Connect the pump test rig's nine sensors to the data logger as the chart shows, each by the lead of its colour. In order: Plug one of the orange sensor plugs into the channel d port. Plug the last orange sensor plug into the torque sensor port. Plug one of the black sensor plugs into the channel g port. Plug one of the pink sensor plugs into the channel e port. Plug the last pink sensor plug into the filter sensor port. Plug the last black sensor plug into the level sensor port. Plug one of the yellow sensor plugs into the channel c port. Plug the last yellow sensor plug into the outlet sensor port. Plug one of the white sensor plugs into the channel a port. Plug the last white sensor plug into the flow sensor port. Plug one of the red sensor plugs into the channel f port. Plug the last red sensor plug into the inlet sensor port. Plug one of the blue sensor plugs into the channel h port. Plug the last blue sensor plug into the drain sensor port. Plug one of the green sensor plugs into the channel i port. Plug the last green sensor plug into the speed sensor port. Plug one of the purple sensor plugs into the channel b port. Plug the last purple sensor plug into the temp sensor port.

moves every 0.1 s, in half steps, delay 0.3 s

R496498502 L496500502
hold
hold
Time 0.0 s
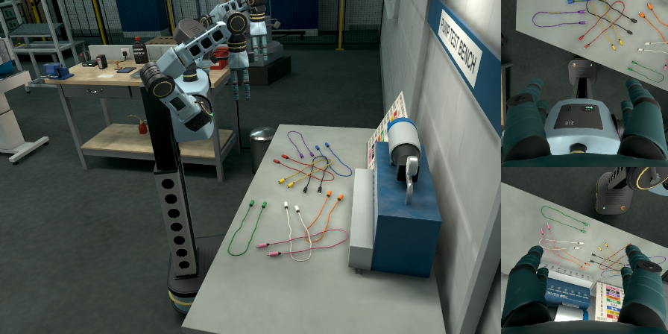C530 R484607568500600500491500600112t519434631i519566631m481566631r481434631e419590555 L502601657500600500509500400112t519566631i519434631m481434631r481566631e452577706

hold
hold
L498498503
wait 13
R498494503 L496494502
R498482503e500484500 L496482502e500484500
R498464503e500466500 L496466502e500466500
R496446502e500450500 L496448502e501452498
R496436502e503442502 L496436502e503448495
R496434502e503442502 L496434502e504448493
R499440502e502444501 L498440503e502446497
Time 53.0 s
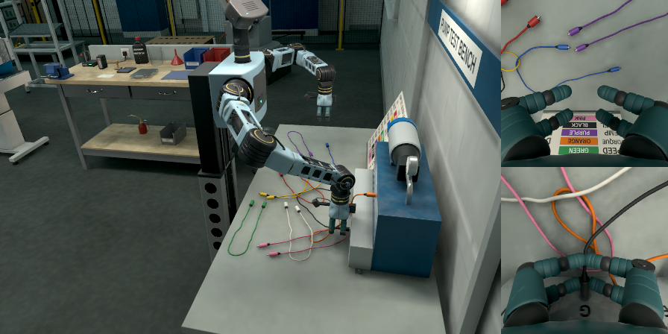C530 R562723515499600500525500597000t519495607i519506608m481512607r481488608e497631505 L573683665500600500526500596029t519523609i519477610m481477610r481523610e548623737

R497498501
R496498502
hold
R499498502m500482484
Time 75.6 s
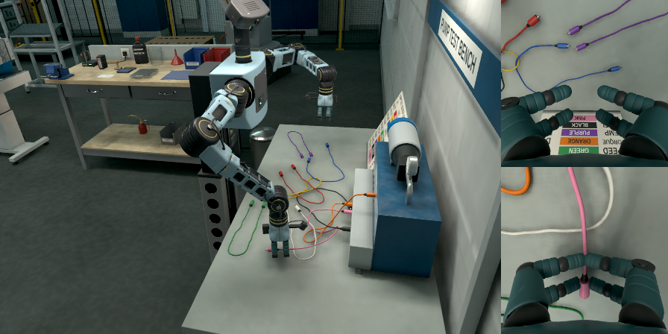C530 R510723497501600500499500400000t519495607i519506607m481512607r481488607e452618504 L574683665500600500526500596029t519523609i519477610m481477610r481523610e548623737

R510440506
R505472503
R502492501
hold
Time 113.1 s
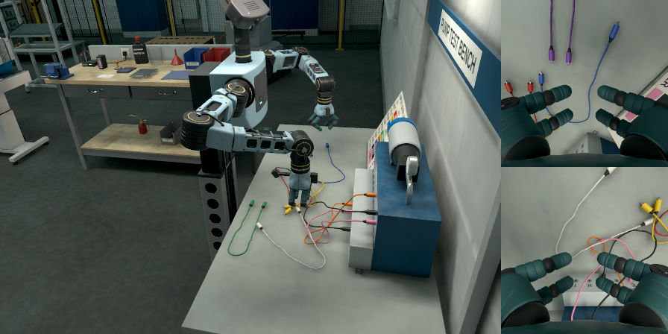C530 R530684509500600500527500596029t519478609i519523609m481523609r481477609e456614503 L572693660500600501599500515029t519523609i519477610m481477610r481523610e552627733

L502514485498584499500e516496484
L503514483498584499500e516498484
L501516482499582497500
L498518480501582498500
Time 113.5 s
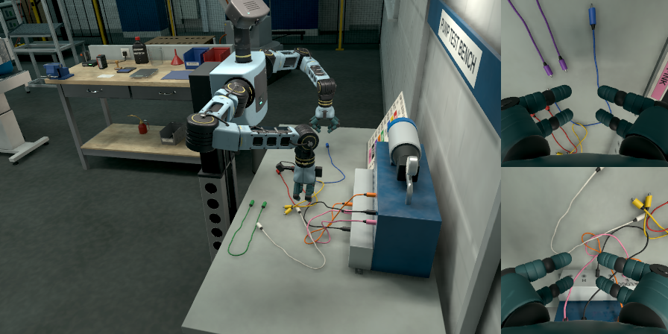C530 R532683511500600500527500596029t519478609i519523609m481523609r481477609e457615502 L573696658499600501595501468029t519523609i519477610m481477610r481523610e554627730

L492524474500578500500
L487532471500568500500
L484544469498546499500
L480552472
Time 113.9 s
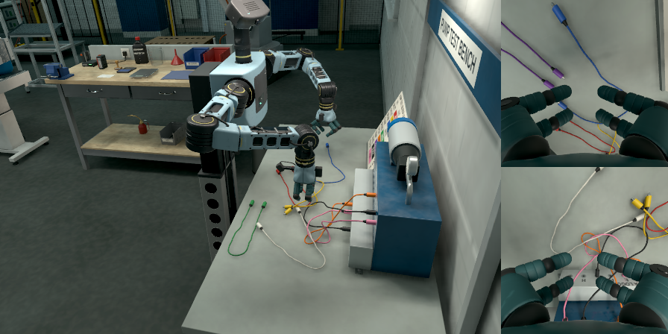C530 R532683511500600500527500596029t519478609i519523609m481523609r481477609e457615502 L573699655500600501570500429029t519523609i519477610m481477610r481523610e557628727

L484540481
L489522491
hold
L497502501500500500500
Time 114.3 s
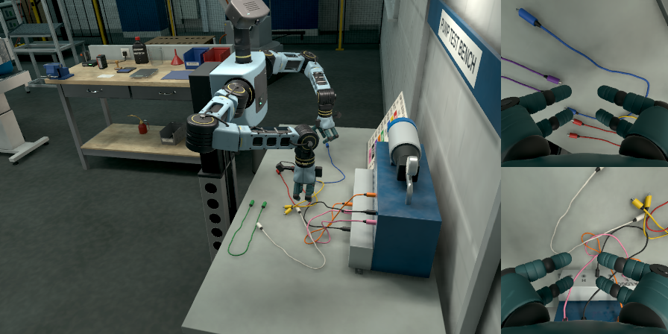C530 R532683511500600500527500596029t519478609i519523609m481523609r481477609e457615502 L571705650501600501550500413029t519523609i519477610m481477610r481523610e559631723

hold
hold
hold
hold
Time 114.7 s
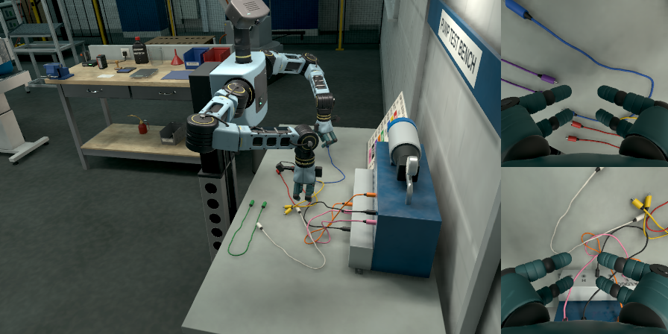C530 R532683511500600500527500596029t519478609i519523609m481523609r481477609e457615502 L570708649501600501549500413029t519523609i519477610m481477610r481523610e560633722

hold
L498498503
L500498504
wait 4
B499496500
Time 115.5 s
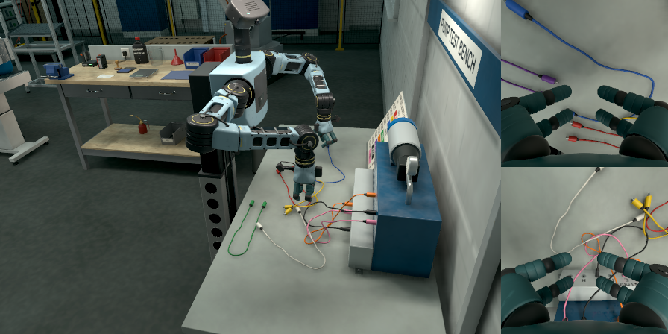C530 R532683511500600500527500596029t519478609i519523609m481523609r481477609e457615502 L570708649501600501549500413029t519523609i519477610m481477610r481523610e560633722

B498488500
B496479500
B494470500
L494498494 B492462499
R494502494500500500500 B491455499
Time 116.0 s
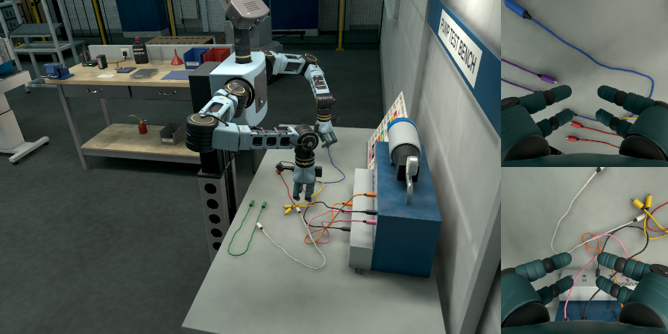C530 R531683510500600500527500596029t519478609i519523609m481523609r481477609e455615498 L569708648500600500549500413029t519523609i519477610m481477610r481523610e558633718

B490449499
B489443499
B488439499
B488436499
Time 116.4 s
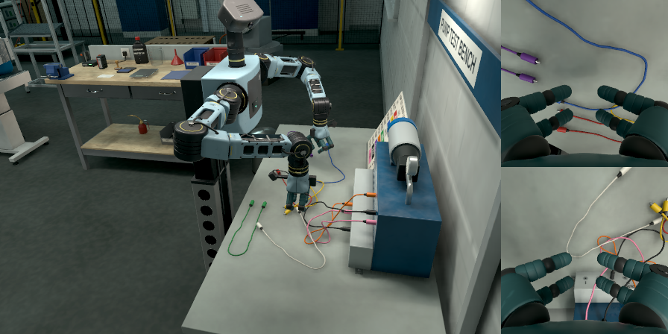C530 R524683496500600500527500596029t519478609i519523609m481523609r481477609e449615487 L563708634501600501549500413029t519523609i519477610m481477610r481523610e552633707

B487434499
B487433499
B487434499
B488436499
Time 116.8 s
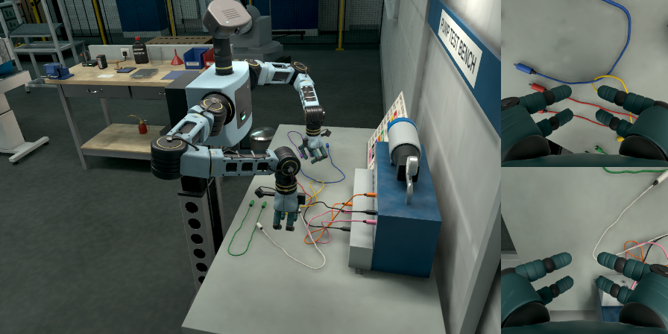C530 R511683470500600500527500596029t519478609i519523609m481523609r481477609e435615458 L550708608501600501549500413029t519523609i519477610m481477610r481523610e539633678

B488439499
B489443500
B490449500
B491455499
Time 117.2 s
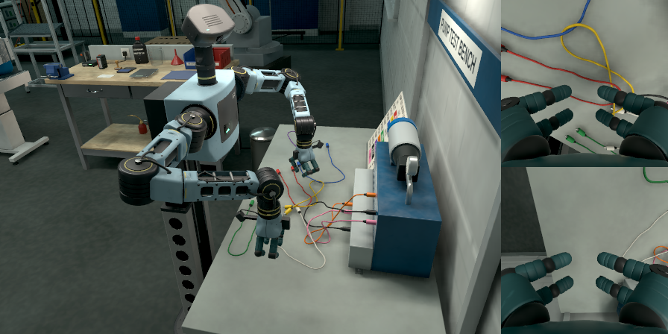C530 R499683444500600500527500596029t519478609i519523609m481523609r481477609e422615434 L538708583501600501549501413029t519523609i519477610m481477610r481523610e527633653

L500500504 B492462499
B494470500
B496479500
B498488500
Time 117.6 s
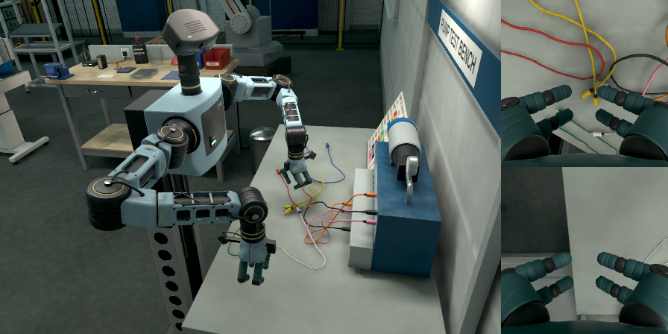C530 R489683426500600500527500596029t519478609i519523609m481523609r481477609e413615416 L529708564501600501548501413029t519523609i519477610m481477610r481523610e518633635

hold
hold
hold
R497498501
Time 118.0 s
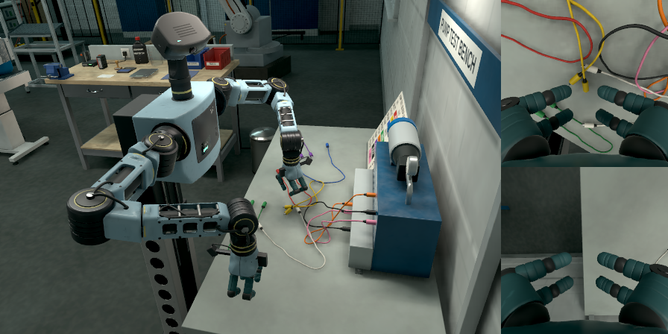C530 R485684419500600500527500596029t519478609i519523609m481523609r481477609e411615411 L525707556501600501549501413029t519523609i519477610m481477610r481523610e516633630

hold
hold
hold
hold
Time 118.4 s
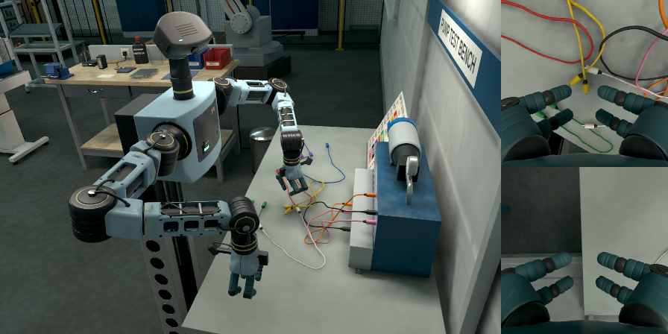C530 R486683419500600500527500596029t519478609i519523609m481523609r481477609e411615411 L526708557501600501549500413029t519523609i519477610m481477610r481523610e516633630

hold
L480524490500492500500t500498499i500503498m500503498r500497498
L461552476500486500500t500494497i500510495m500510495r500490495
L444588464498480499500t500497499i500505498m500505498r500495498
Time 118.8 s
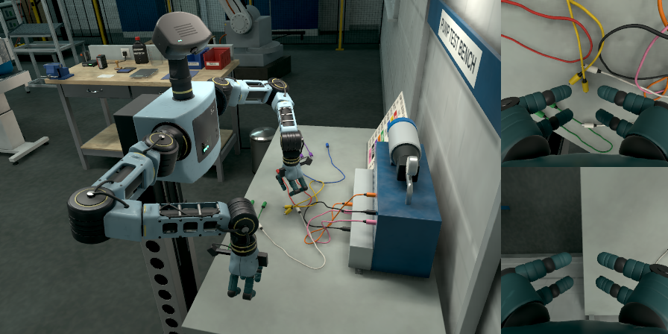C530 R486683419500600500527500596029t519478609i519523609m481523609r481477609e411615411 L525708557501600501549500413029t519523609i519477610m481477610r481523610e516633630

L442610461498478499500t500493496i500511494m500511494r500489494
L456610471t500501502i500498503m500498503r500502503
L475592487t500501502i500497503m500497503r500503503
L489558498
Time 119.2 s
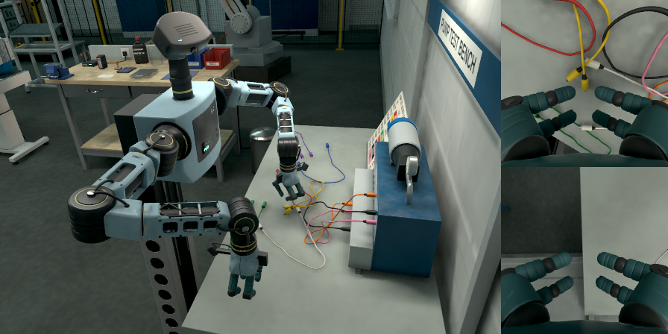C530 R486683419500600500527500596029t519478609i519523609m481523609r481477609e411615411 L520717553500600501555501417019t519519607i519483607m481483607r481517607e517640624

hold
hold
L499502502i500499500
hold
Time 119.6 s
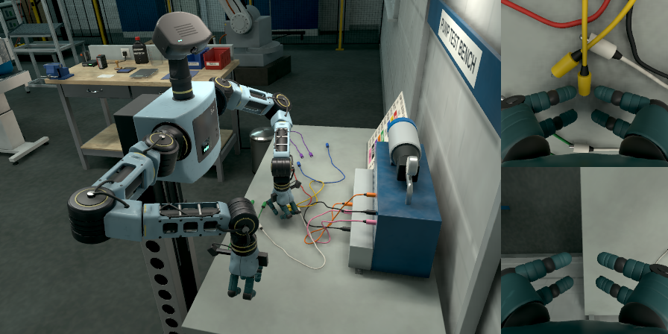C530 R486683419500600500527500596029t519478609i519523609m481523609r481477609e411615411 L516731550500600501559500420020t519519609i519482609m481482609r481518609e516646620

Lm500498500r500502500
Lt500495500i500505500m500504500r500496500
hold
Lm500504501
Lt500495501i500504501m500504501r500496501
Lt500500501i500499501m500504501r500496501
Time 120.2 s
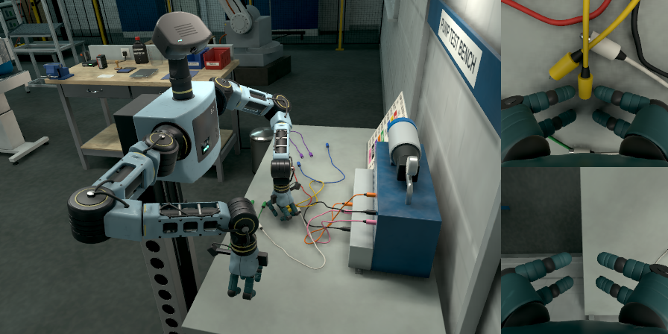C530 R486683419500600500527500596029t519478609i519523609m481523609r481477609e411615411 L516731550501600500559500420017t519516609i519483609m481483608r481517608e516646620

Lt500501500i500499500m500504500r500496500
Lm500505500r500495500
Lm500505500r500495500
Lr500495500
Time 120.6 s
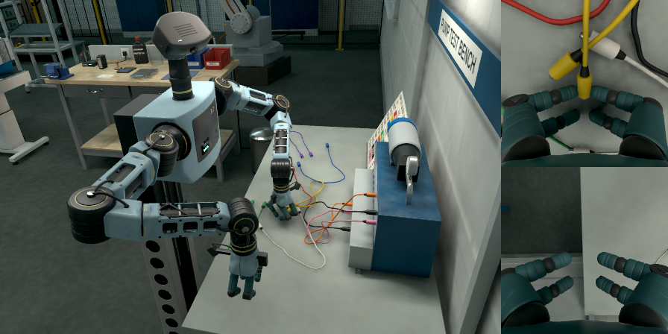C530 R486683419500600500527500596029t519478609i519523609m481523609r481477609e411615411 L516731550501600500559500420012t519513609i519485609m481488609r481512609e516646620

Lm500504501r500496501
Lt500497499i500504498m500503498r500497498
Lt500491494i500513491m500510491r500490491
Lt500487490i500519484m500517483r500484483
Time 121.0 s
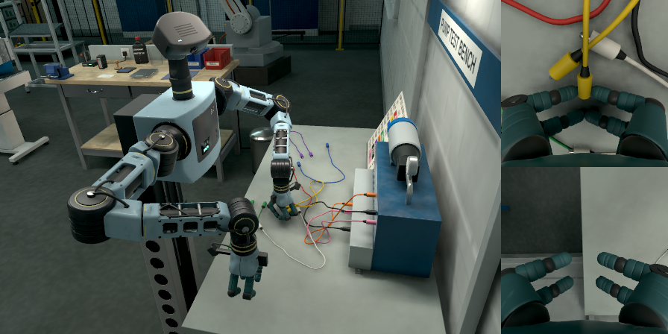C530 R486683419500600500527500596029t519478609i519523609m481523609r481477609e411615411 L516731550501600500559500420013t519514609i519485609m481493609r481507609e516646620

Lt500487489i500519483m500517482r500483482
L495496497500496500500t500487490i500519483m500517483r500483483
L488488486500490500500i500519484m500517484r500483484
L476486469500482500500
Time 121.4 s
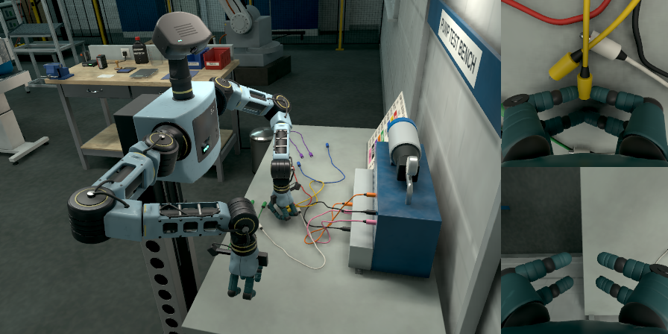C530 R486683419500600500527500596029t519478609i519523609m481523609r481477609e411615411 L516732550501600500559500420008t519512607i519488607m481495607r481505607e516646620

L467488454500474500500
L462498447500470500500
L462506447500470500500
L469510458498476499500
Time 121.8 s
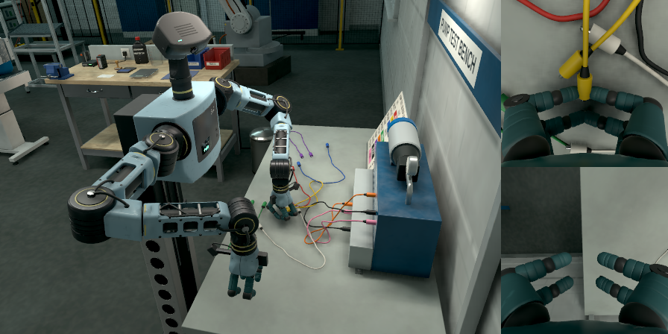C530 R486683419500600500527500596029t519478609i519523609m481523609r481477609e411615411 L514730547501600501564500423008t519512607i519488607m481495607r481505607e517648617

L479508476
hold
hold
hold
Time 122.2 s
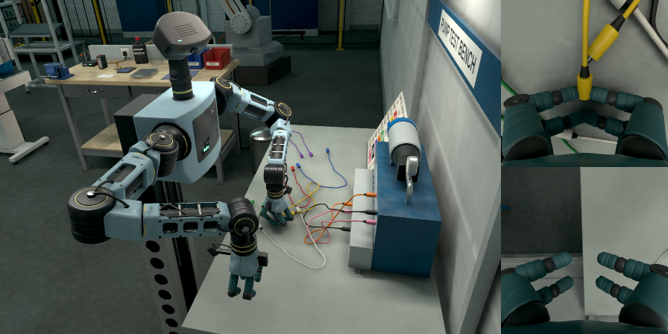C530 R486683419500600500527500596029t519478609i519523609m481523609r481477609e411615411 L508731538501600501576500435008t519512607i519488607m481495607r481505607e517653610

hold
hold
hold
hold
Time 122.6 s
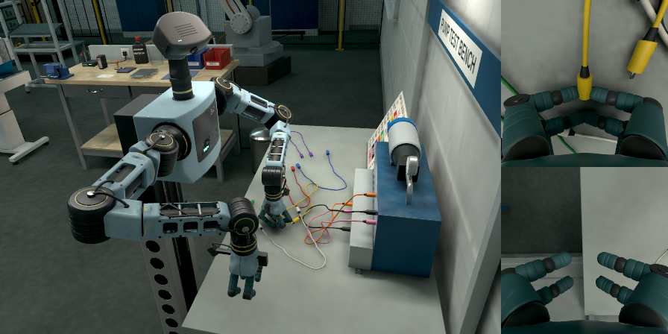C530 R486683419500600500527500596029t519478609i519523609m481523609r481477609e411615411 L508731538501600500576499436008t519512607i519488607m481495607r481505607e517653610

Lt500489493i500517487m500515487r500485487
Lt500495497i500508495m500507495r500493495
Lt500501500i500499500m500499500r500501500
L499500502t500503500i500497500m500497500r500503500
Lt500504499i500496499m500496499r500504499
Lt500511500i500490500m500486500r500514500
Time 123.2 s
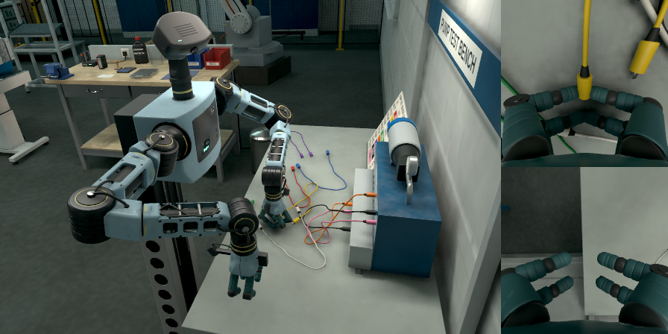C530 R486683419500600500527500596029t519478609i519523609m481523609r481477609e411615411 L508731538501600500576500436009t519512608i519487608m481495607r481505607e517653610

Lt500511501i500490501m500486501r500514501
Lt500505501i500495501
Lt500500501m500494501r500506501
Li500500501m500496501
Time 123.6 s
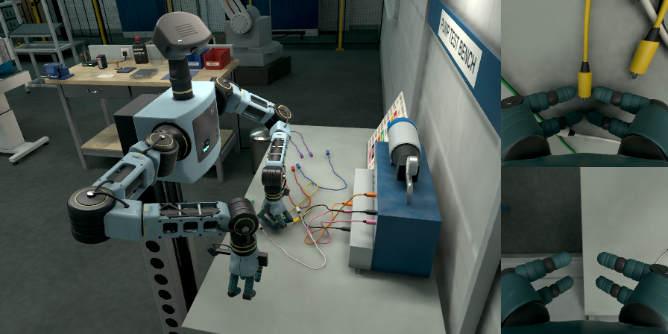C530 R486683419500600500527500596029t519478609i519523609m481523609r481477609e411615411 L508731538501600500576500436027t519522608i519479608m481484608r481516608e517653610

L499498502
L501482503m500497501r500501501
L501458505i500500501
L515438521m500499500
L532430540502500501500m500501500
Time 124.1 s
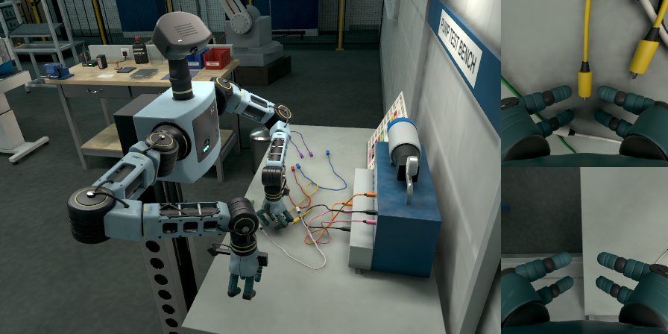C530 R486683419500600500527500596029t519478609i519523609m481523609r481477609e411615411 L508731538501600500576500436029t519522609i519477609m481478609r481522609e517653610

L542440551m500501500
L544458555
L532476540
hold
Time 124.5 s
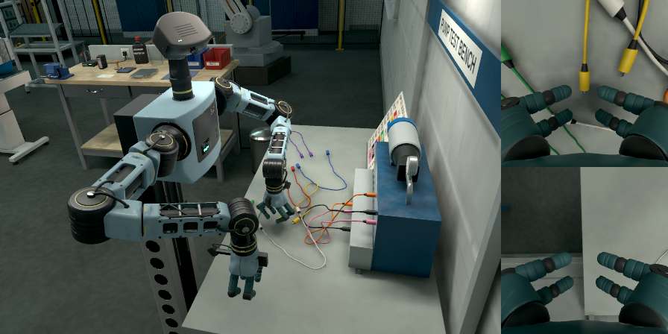C530 R486683419500600500527500596029t519478609i519523609m481523609r481477609e411615411 L511722541501600500576500436029t519522609i519477610m481477609r481522609e518647616

L505496510
hold
hold
hold
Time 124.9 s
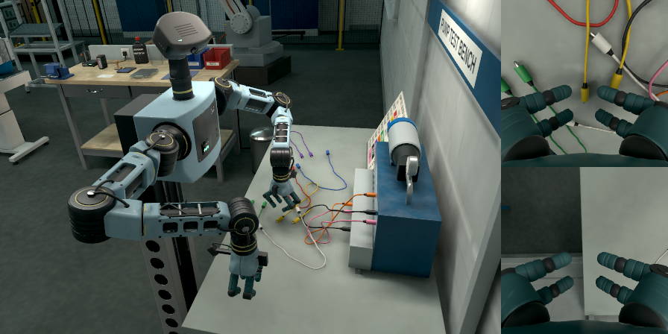C530 R486683419500600500527500596029t519478609i519523609m481523609r481477609e411615411 L516718547500600501576500435029t519522609i519477610m481477609r481522609e517644621

hold
L502524504500502500500t500499500i500503499m500502499r500498499
L505548508498504499500t500494497i500510494m500509495r500490494
L505568508t500497499i500505498m500504498r500495498
L503568507t500493496i500511494m500511494r500489494
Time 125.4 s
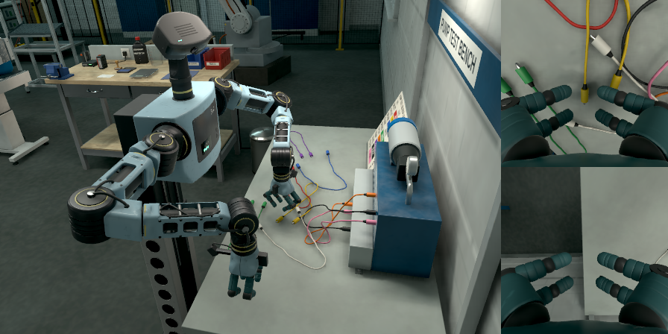C530 R486683419500600500527500596029t519478609i519523609m481523609r481477609e411615411 L516718547500600501576500435029t519522609i519477610m481477609r481522609e517644621

L502554504t500499501i500502501m500502501r500499501
L498538503501500498500t500501502i500496503m500497503r500504503
Li500494504
L496508502
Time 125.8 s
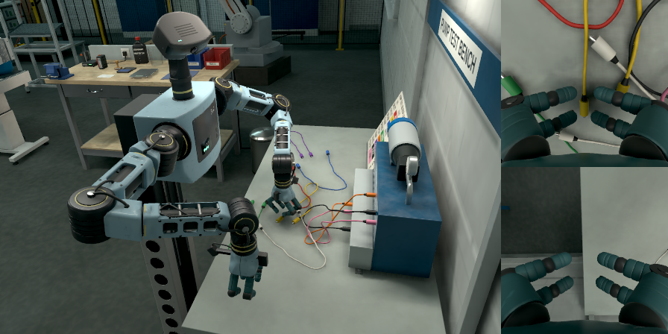C530 R486683419500600500527500596029t519478609i519523609m481523609r481477609e411615411 L517728548500600501575500434015t519517607i519486605m481485605r481514605e516647619

L499502502
hold
Lm500499501
Lt500501501i500499501
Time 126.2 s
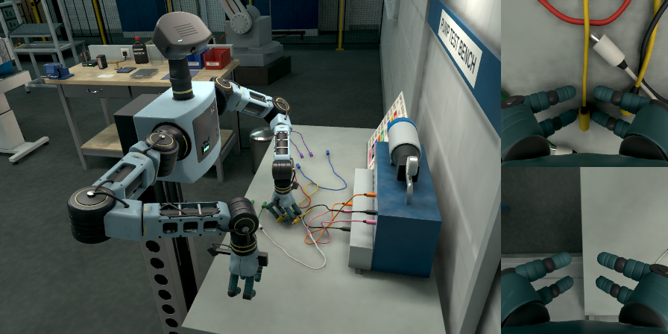C530 R486683419500600500527500596029t519478609i519523609m481523609r481477609e411615411 L517731548501600501575500434020t519518609i519482609m481482608r481518608e516648619

Lt500496500i500504500m500504501r500496501
hold
Lt500495501i500505501m500504501r500496501
Lt500495501i500505501m500504501r500496501
Lt500495501i500505501m500500501r500498501
Lt500495500i500505500r500501500
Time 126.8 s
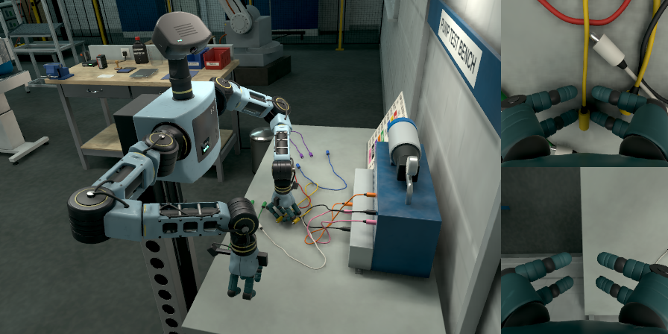C530 R486683419500600500527500596029t519478609i519523609m481523609r481477609e411615411 L517731548501600501575500434013t519515609i519485609m481485608r481515608e516648619

Lt500495500i500505500m500499500
Lt500495500i500505500
Lt500495500i500505500
Lt500498500i500503500
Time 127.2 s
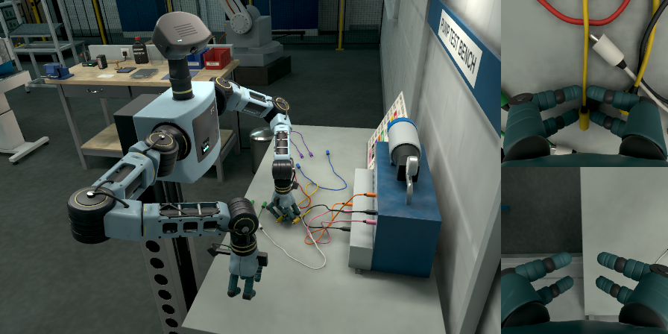C530 R486683419500600500527500596029t519478609i519523609m481523609r481477609e411615411 L517731548501600501575500434002t519509609i519491609m481486609r481514609e516648619

Lt500494495i500509493m500509495r500491495
Lt500489490i500516485m500517488r500483488
Lt500486485i500521478m500521481r500479481
Lt500486487i500520480m500519482r500481482
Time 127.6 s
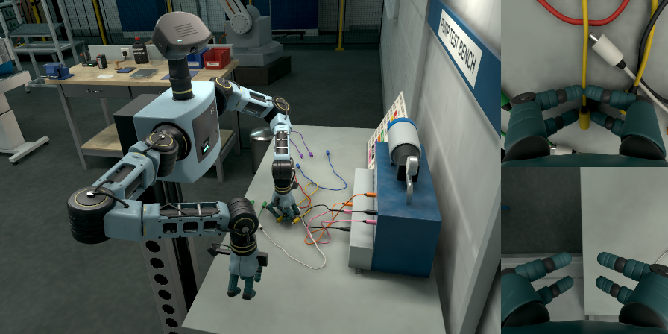C530 R486683419500600500527500596029t519478609i519523609m481523609r481477609e411615411 L517731548501600501575500434000t519507610i519492610m481486608r481514608e516648619

L498488503t500487488i500519482m500519483r500481483
L500466504t500488490
L507430511
L516392524
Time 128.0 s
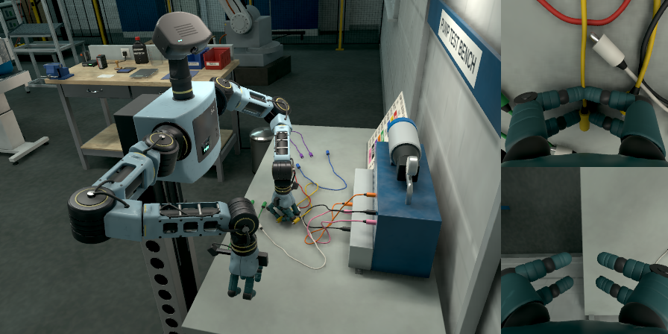C530 R486683419500600500527500596029t519478609i519523609m481523609r481477609e411615411 L517731548501600501575500434000t519505607i519495607m481488607r481512607e516648619

L526372534
L530372539
L526400534
L514440523e498464522
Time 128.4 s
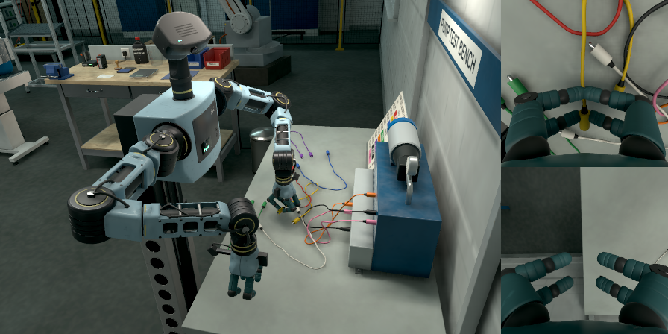C530 R486683419500600500527500596029t519478609i519523609m481523609r481477609e411615411 L519717551501600501575499434000t519505607i519495607m481488607r481512607e516642624

hold
hold
hold
hold
